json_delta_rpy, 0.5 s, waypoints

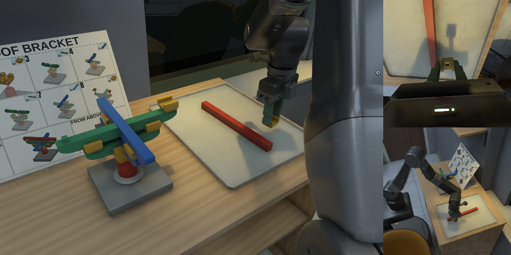R 469 -324 74, 0 0 -100, 17 -99 0, 33. Base. Camera 49 217 488, 68 -46 -57, -55 -84 2

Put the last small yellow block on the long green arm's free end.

{"arm": {"position": {"x": 13.9, "y": 147.0, "z": 119.8}, "rotation": {"roll": 0.1, "pitch": -0.3, "yaw": 27.8}, "grip": 0.21}, "base": {"forward": 0.0, "left": -0.2, "turn_left": 0.0}}
